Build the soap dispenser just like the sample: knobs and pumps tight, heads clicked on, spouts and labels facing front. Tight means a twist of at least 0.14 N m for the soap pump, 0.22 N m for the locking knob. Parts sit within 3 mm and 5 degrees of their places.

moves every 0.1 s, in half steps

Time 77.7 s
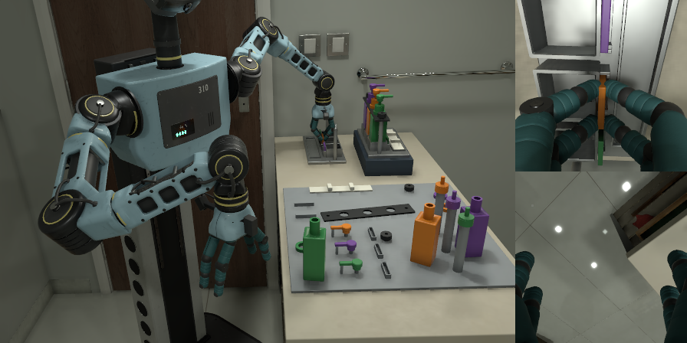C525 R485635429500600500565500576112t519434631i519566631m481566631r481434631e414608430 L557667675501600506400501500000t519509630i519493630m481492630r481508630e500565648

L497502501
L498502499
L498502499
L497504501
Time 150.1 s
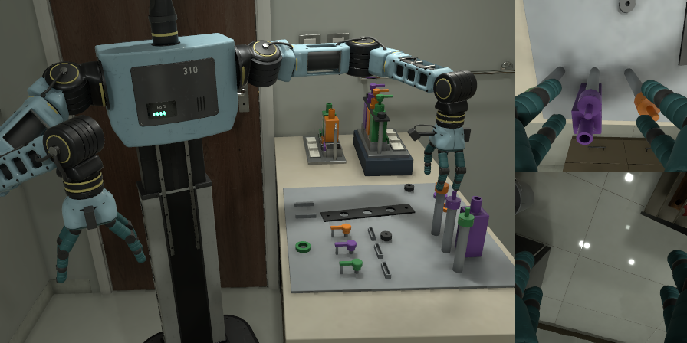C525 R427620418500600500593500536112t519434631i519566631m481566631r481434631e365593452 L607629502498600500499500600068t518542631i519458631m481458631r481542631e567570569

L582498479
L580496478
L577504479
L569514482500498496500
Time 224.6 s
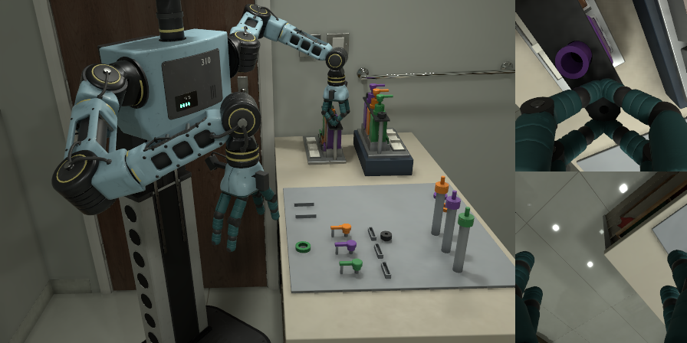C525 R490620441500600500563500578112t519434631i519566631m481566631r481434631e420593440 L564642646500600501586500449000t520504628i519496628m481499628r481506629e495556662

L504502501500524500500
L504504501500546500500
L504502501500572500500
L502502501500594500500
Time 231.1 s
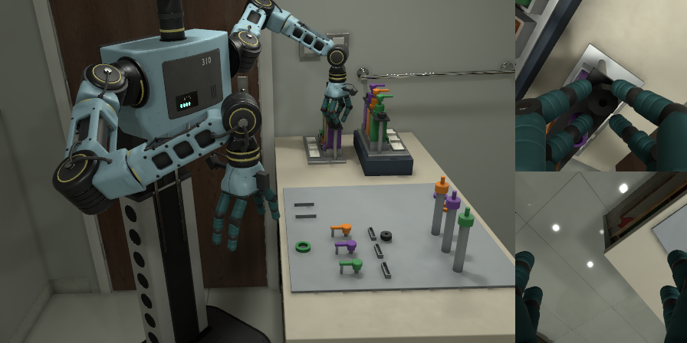C525 R490620441500600500563500578112t519434631i519566631m481566631r481434631e419593440 L565639646500600499423499436016t519516631i519484631m481484631r481516631e498548660

L497498501500358500500e504488495
L497498501500358500500
L497498501500358500500
L497498501500358500500
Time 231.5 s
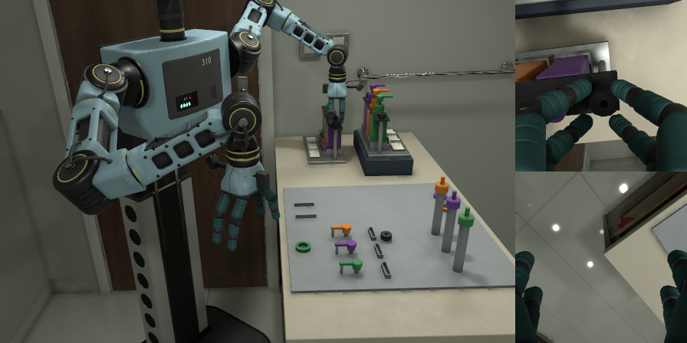C525 R490620441500600500563500578112t519434631i519566631m481566631r481434631e420594440 L565639647500600499496499400016t519516631i519484631m481484631r481516631e499546659

L497498501500358500500
L497498501500358500500
L496498499500366500500e507486492
L496498499500390500500e507490494
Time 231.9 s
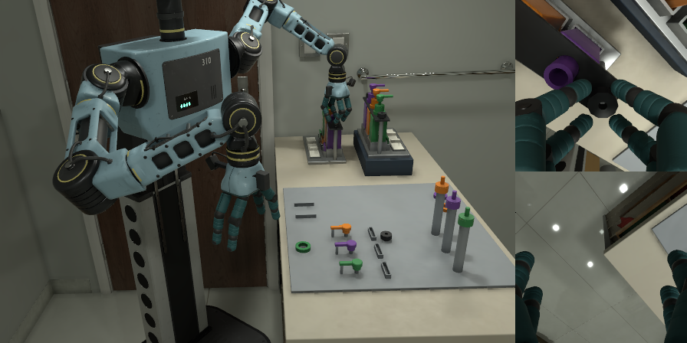C525 R490620441500600500563500578112t519434631i519566631m481566631r481434631e420594440 L564639647501600500569499428016t519516631i519484631m481484631r481516631e501542657

L496498499500420500500e503494497
L496498500500456500500
hold
L498500499
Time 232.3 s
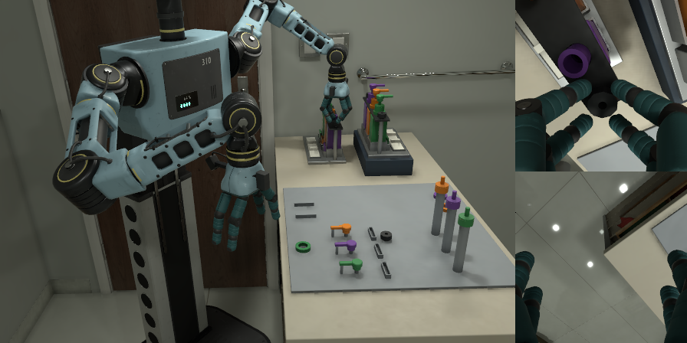C525 R490620441500600500563500578112t519434631i519566631m481566631r481434631e420594440 L564639647501600500586499449016t519516631i519484631m481484631r481516631e501541657

hold
hold
L496502499
L497506497
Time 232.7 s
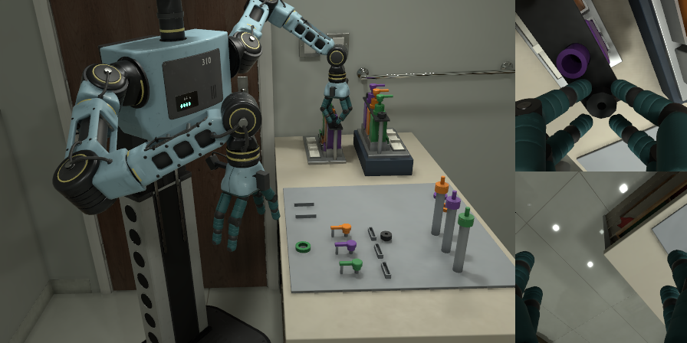C525 R490620441500600500563500578112t519434631i519566631m481566631r481434631e420594440 L564639647501600500586499449016t519516631i519484631m481484631r481516631e501542657

L497510497
L499512497
hold
L498504499
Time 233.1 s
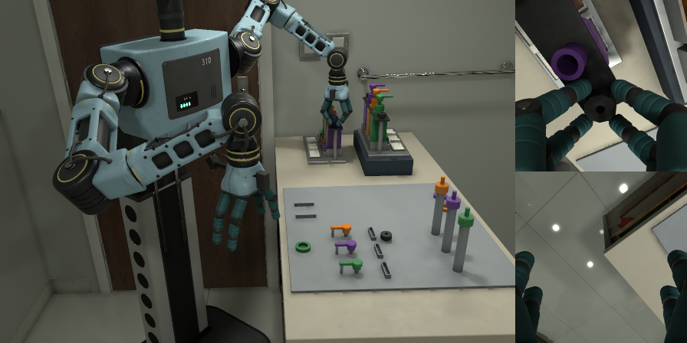C525 R490620441500600500563500578112t519434631i519566631m481566631r481434631e420594440 L564641646501600500586499449016t519516631i519484631m481484631r481516631e502542657

hold
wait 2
Lt500495500i500505500m500505500r500495500
hold
Lt500495500m500505500r500495500
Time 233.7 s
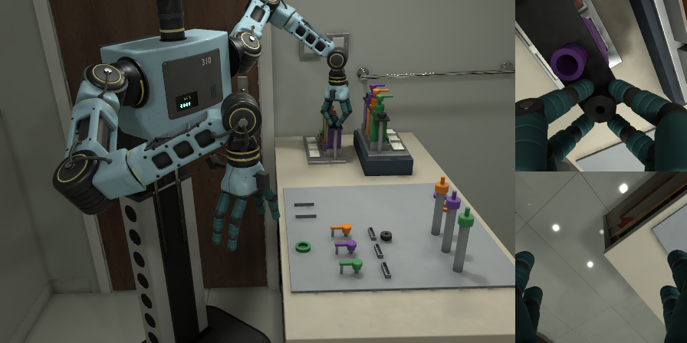C525 R490620441500600500563500578112t519434631i519566631m481566631r481434631e420594440 L564641646501600500586499448010t519513631i519487631m481487631r481513631e502542657

Lt500495500i500505500m500500499r500495500
Lt500495500i500505500r500500499
Lt500499500i500505500
Li500506500
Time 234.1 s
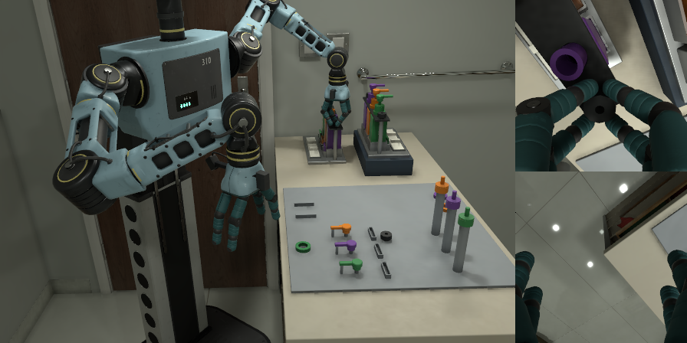C525 R490620441500600500563500578112t519434631i519566631m481566631r481434631e420594440 L565641646501600500586499448003t519509632i519490632m481486631r481512631e502542657

Lt500497499i500503498m500503499r500496499
Lt500493497i500507496m500507497r500491497
Lt500490496i500511494m500512496r500486495
Lt500493497i500509496m500509497r500489496
Lt500496499i500507497m500507498r500492497
L496498500501502498500
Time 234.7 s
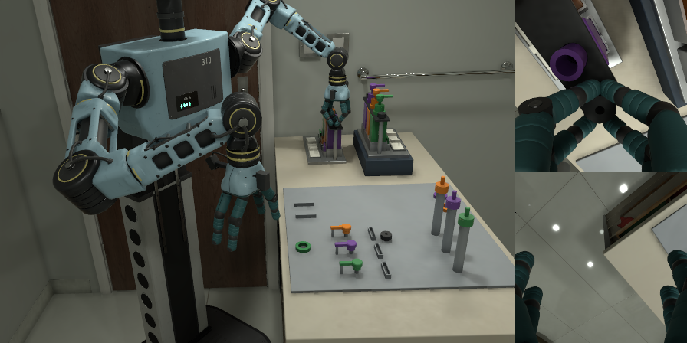C525 R490620441500600500563500578112t519434631i519566631m481566631r481434631e420594440 L565642646501600500586499448000t519505630i519492631m481488630r481510631e503542657

L496498500501518498500
L497500501500540500500
L497500501500566500500
L498500499500588500500i500508497m500506498r500492497
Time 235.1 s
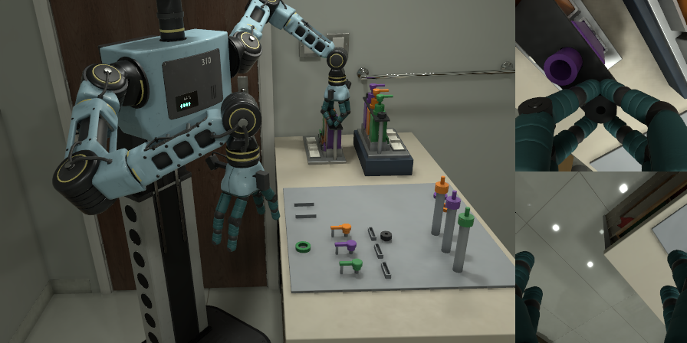C525 R490620441500600500563500578112t519434631i519566631m481566631r481434631e420594440 L564642646501600500574499433000t519505630i519492631m481489630r481510631e502543657

L498500499501610498500
L497500501501626498500t499496498i500509496m500507497r500491496
L497502501501636498500t499495498i500510496m500508497r500489496
L497500501501640498500t499494497i500511495m500509496r500488495
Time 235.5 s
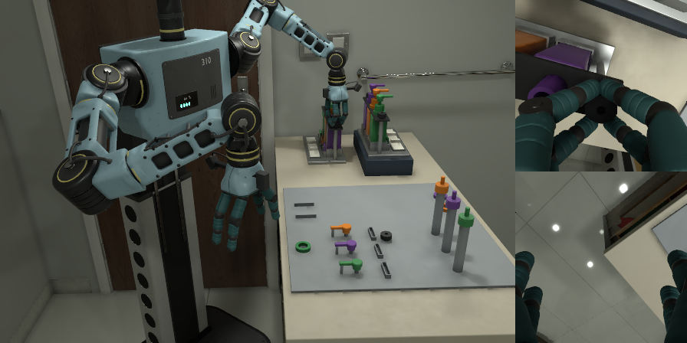C525 R490620441500600500563500578112t519434631i519566631m481566631r481434631e420594440 L564642646501600499525499403000t519505630i519492631m481490630r481510631e501545658

L497500501500640500500
L497500501500640500500
L497500501500640500500
L497500501501640498500
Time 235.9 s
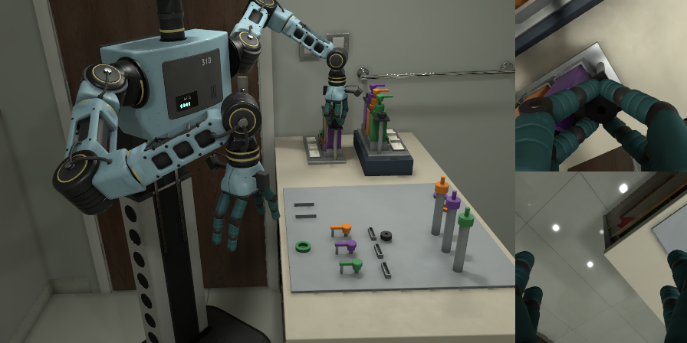C525 R490620441500600500563500578112t519434631i519566631m481566631r481434631e420594440 L565642646501600499438499421000t519505630i519493631m481490630r481509630e500547659

L499500502501640498500
L499500502501642498500
L499500502500642500500
L499500502500640500500
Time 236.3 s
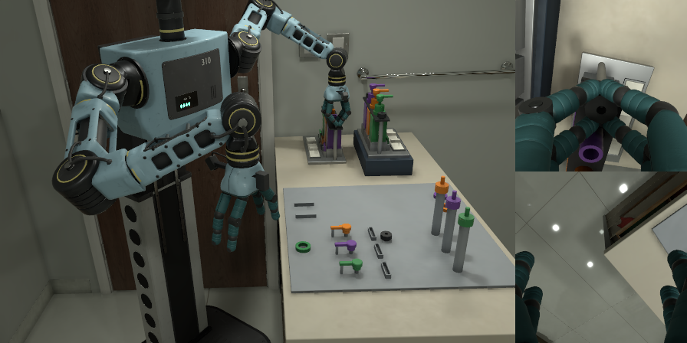C525 R490620441500600500563500578112t519434631i519566631m481566631r481434631e420594440 L565642646500600499400500492000t519505630i519493631m481490630r481509630e499548660

L499500502500640500500
L499500502501640498500
L499500502501640498500
L499500502501640498500
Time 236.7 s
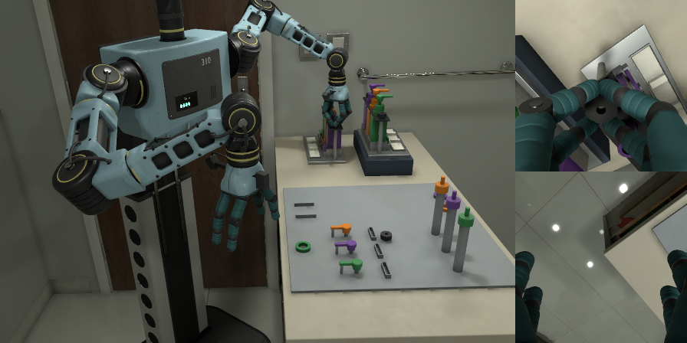C525 R490620441500600500563500578112t519434631i519566631m481566631r481434631e420594440 L564642646500600499426501567000t519505630i519492631m481490630r481509630e499550660

L499500502500640500500
L499500502500642500500
L499500502501642498500
L500500500501642498500
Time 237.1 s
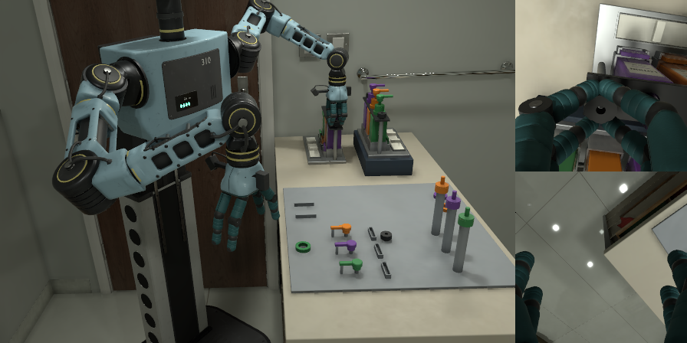C525 R490620441500600500563500578112t519434631i519566631m481566631r481434631e420594440 L564642646499600499499501600000t519505630i519492631m481490630r481508630e498551661

L500500500501640498500
L500500500501640498500
L500500500501640498500
L500500500501636498500
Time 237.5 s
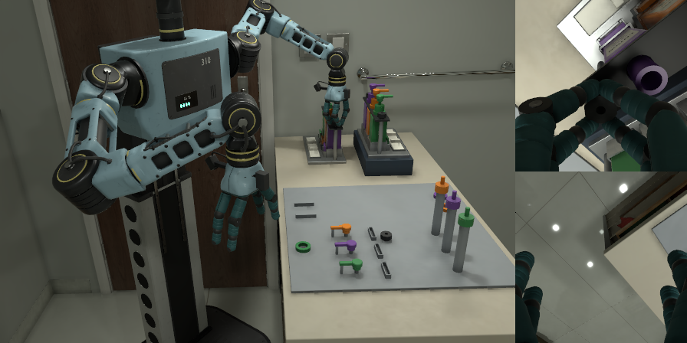C525 R490620441500600500563500578112t519434631i519566631m481566631r481434631e420594440 L564642646500600500565500576000t519505630i519492631m481490630r481508630e498552661

L500500500500614500500
L500500500500586500500
L498500499500550500500
L498500499501524498500
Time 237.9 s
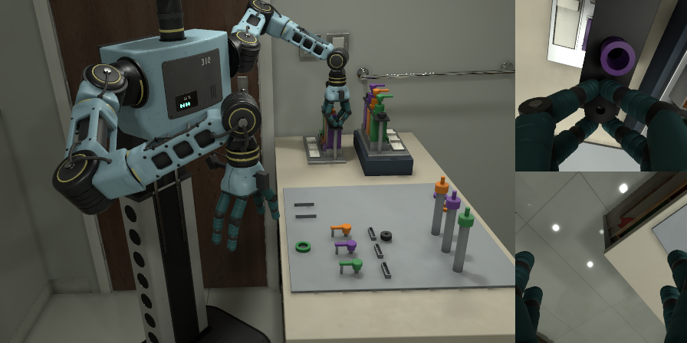C525 R490620441500600500563500578112t519434631i519566631m481566631r481434631e420594440 L564642646500600500598500519000t519505630i519492631m481490630r481508630e498552661

hold
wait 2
Lt499496498i500509495m500507497r500492496
Lt499502500i500503498m500502499r500498499
Lt499509501i500495500m500496501r500505500
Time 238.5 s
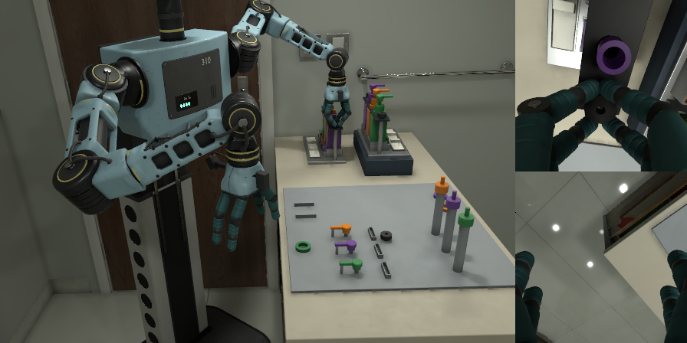C525 R490620441500600500563500578112t519434631i519566631m481566631r481434631e420594440 L564642646500600501599499516000t519506630i519492630m481489630r481509630e498552661

L498498499t499511501i500492501m500495501r500507501
Lt499511502i500492501m500494502r500507501
Lt500506501i500493501m500495501r500506501
Lt500501500i500495500m500498500r500503500
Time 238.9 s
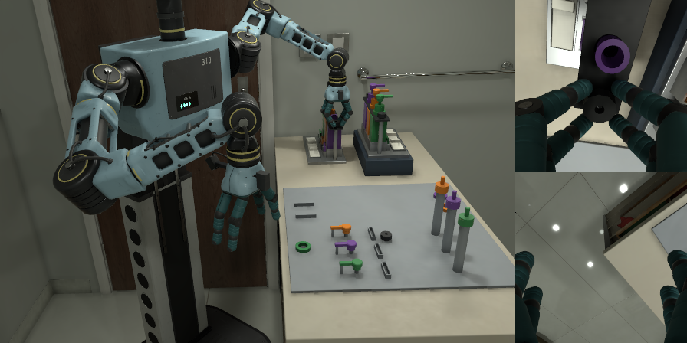C525 R490620441500600500563500578112t519434631i519566631m481566631r481434631e420594440 L564642646500600501599499516017t518517632i519484631m481484631r481516631e498552661

Li500499500r500501500
L496496500i500501500m500501500r500499500
L497492501
L497488501
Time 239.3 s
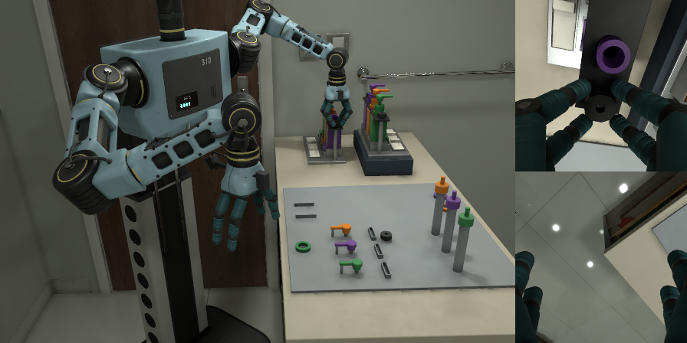C525 R490620441500600500563500578112t519434631i519566631m481566631r481434631e420594440 L564642646501600501599499516016t518516631i519484631m481484631r481516631e497552661

L497484501
L498484499500490500500
L498490499500472500500
L498494499500446500500
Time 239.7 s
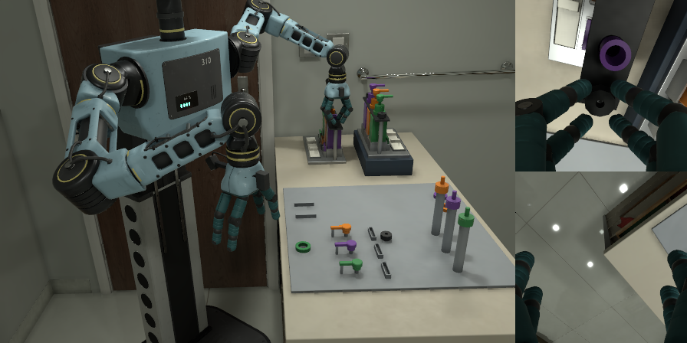C525 R490620441500600500563500578112t519434631i519566631m481566631r481434631e420594440 L564639646500600501598500522016t518516631i519484631m481485631r481516631e497552661

L497498501500424500500
L497498501498400499500
L497498501498382499500
L496498500500370500500e503494497
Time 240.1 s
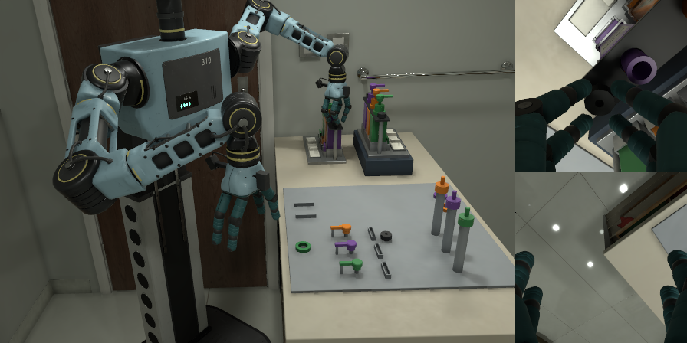C525 R490620441500600500563500578112t519434631i519566631m481566631r481434631e420594440 L564639646500600500567500575016t518516631i519484631m481485631r481515631e497550660

L497498501500364500500
L498498499501362498500
L498498499501360498500
L498498499501360498500
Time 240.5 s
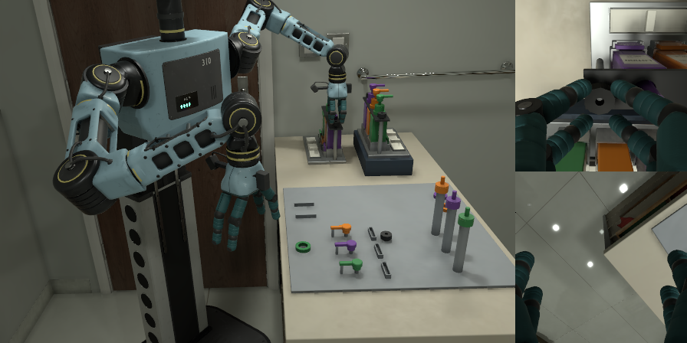C525 R490620441500600500563500578112t519434631i519566631m481566631r481434631e420594440 L565639646500600501502499600016t518516631i519484631m481485631r481515631e498548660

L496500500498360499500
L496500500498360499500e505492498
L497498501498360499500
L497498501500360500500
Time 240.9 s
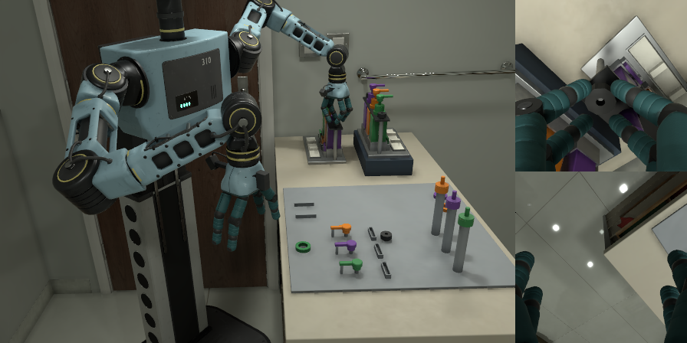C525 R490620441500600500563500578112t519434631i519566631m481566631r481434631e420593440 L565639646500600500422500562016t518516631i519484631m481485631r481515631e499546659

L498498499501360498500
L496498499501362498500
L496500499501362498500
L498500499499362497500
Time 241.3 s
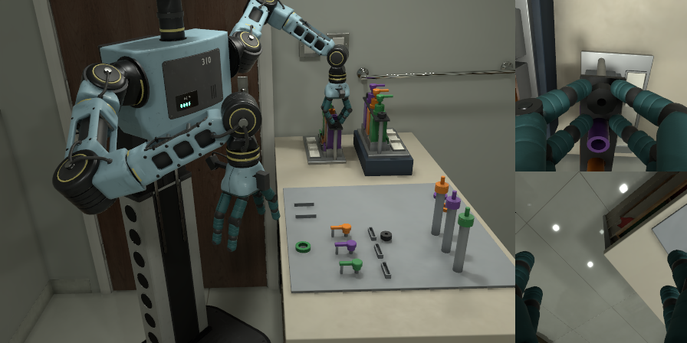C525 R490620441500600500563500578112t519434631i519566631m481566631r481434631e419593440 L565639646500600501401500486016t518516631i519484631m481485631r481515631e500544658

L498500499499360497500
L497498501499360497500
L496498500500360500500e507488492
L498498499500360500500
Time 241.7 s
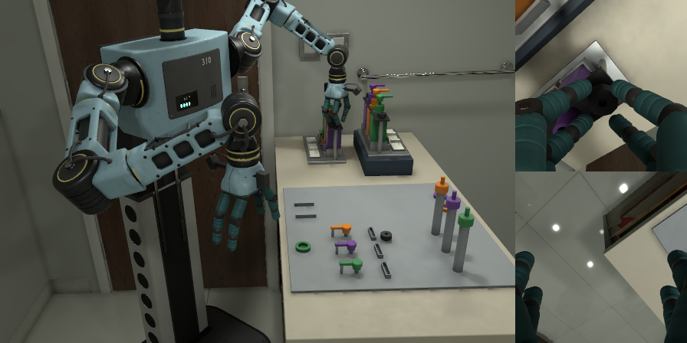C525 R490620441500600500563500578112t519434631i519566631m481566631r481434631e419593440 L565639646500600501443501418016t518516631i519484631m481485631r481515631e502541656

L498498499500360500500
L498498499501360498500
L498498499501362498500
L498498499501362498500
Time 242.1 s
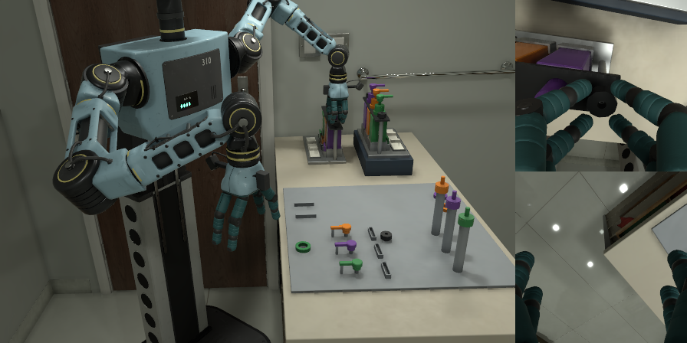C525 R490620441500600500563500578112t519434631i519566631m481566631r481434631e420594440 L565639646500600501520501402016t518516631i519484631m481485631r481515631e504538654

L496498500499360497500
L497498501499374497500
L496498500500400500500
L496498499500434500500
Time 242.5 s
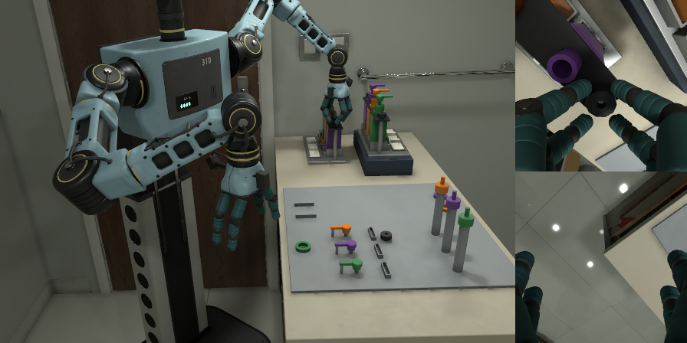C525 R490620441500600500563500578112t519434631i519566631m481566631r481434631e420594440 L564639646500600500578500438016t518516631i519484631m481485631r481515631e506535652

L498498499500466500500
L498498499
L497498501500496500500
hold
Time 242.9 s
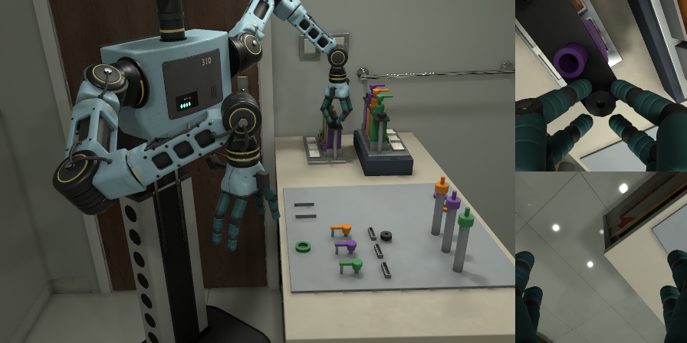C525 R490620441500600500563500578112t519434631i519566631m481566631r481434631e420594440 L564639646500600500584500446016t518516631i519484631m481485631r481515631e507534651

hold
L496502499
L496506499
L496510499
L496512500
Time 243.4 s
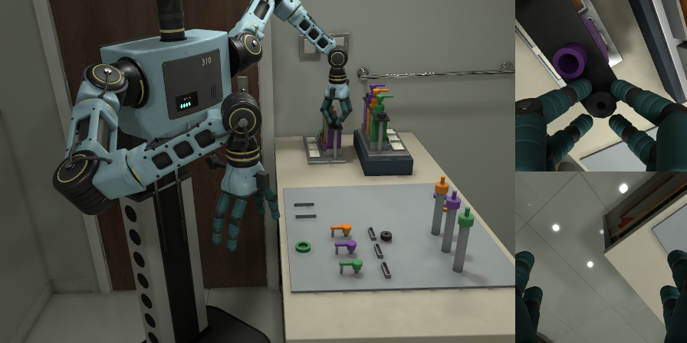C525 R490620441500600500563500578112t519434631i519566631m481566631r481434631e420594440 L564640646500600500584500446016t518516631i519484631m481485631r481515631e507535651

hold
L496504500
hold
hold
